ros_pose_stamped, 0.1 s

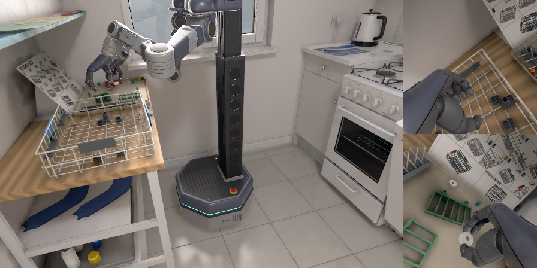R 498 -239 900, 0 0 -100, 100 0 0, 20, tips 15 29 124, 24 64 125, 7 65 125, -10 42 56, -22 42 51. L 516 161 1004, 0 0 -100, -100 -6 0, 40, tips 15 -20 124, 21 -74 125, 4 -74 125, -13 -75 121, -27 -76 110. Base. Camera 340 1257 1328, -19 -85 -50, -97 25 -6
right_pose: {position: {x: 0.4982, y: -0.2387, z: 0.8996}, orientation: {x: -0.709, y: -0.706, z: -0.002, w: 0.000}}
right_gripper: {position: 0.0201}
right_thumb: {thumb_x: 0.0149, thumb_y: 0.0294, thumb_z: 0.1235}
right_index: {index_x: 0.0242, index_y: 0.0644, index_z: 0.1251}
right_middle: {middle_x: 0.0065, middle_y: 0.0646, middle_z: 0.1252}
right_ring: {ring_x: -0.0098, ring_y: 0.0421, ring_z: 0.0562}
right_little: {little_x: -0.0219, little_y: 0.0416, little_z: 0.0514}
left_pose: {position: {x: 0.5164, y: 0.1612, z: 1.0042}, orientation: {x: -0.730, y: 0.684, z: 0.000, w: 0.002}}
left_gripper: {position: 0.0397}
left_thumb: {thumb_x: 0.0147, thumb_y: -0.0195, thumb_z: 0.1243}
left_index: {index_x: 0.0210, index_y: -0.0742, index_z: 0.1254}
left_middle: {middle_x: 0.0036, middle_y: -0.0743, middle_z: 0.1251}
left_ring: {ring_x: -0.0128, ring_y: -0.0747, ring_z: 0.1213}
left_little: {little_x: -0.0273, little_y: -0.0764, little_z: 0.1096}
base: {forward: 0.0000, left: 0.0000, turn_left: 0.000}

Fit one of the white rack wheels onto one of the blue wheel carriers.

right_pose: {position: {x: 0.4941, y: -0.2274, z: 0.9111}, orientation: {x: -0.706, y: -0.707, z: -0.033, w: -0.027}}
right_gripper: {position: 0.0051}
right_thumb: {thumb_x: 0.0169, thumb_y: 0.0433, thumb_z: 0.1194}
right_index: {index_x: 0.0223, index_y: 0.0574, index_z: 0.1227}
right_middle: {middle_x: 0.0063, middle_y: 0.0573, middle_z: 0.1226}
right_ring: {ring_x: -0.0099, ring_y: 0.0415, ring_z: 0.0563}
right_little: {little_x: -0.0212, little_y: 0.0408, little_z: 0.0521}
left_thumb: {thumb_x: 0.0149, thumb_y: -0.0196, thumb_z: 0.1243}
left_index: {index_x: 0.0209, index_y: -0.0734, index_z: 0.1254}
left_middle: {middle_x: 0.0036, middle_y: -0.0736, middle_z: 0.1249}
left_ring: {ring_x: -0.0128, ring_y: -0.0741, ring_z: 0.1212}
left_little: {little_x: -0.0273, little_y: -0.0766, little_z: 0.1096}
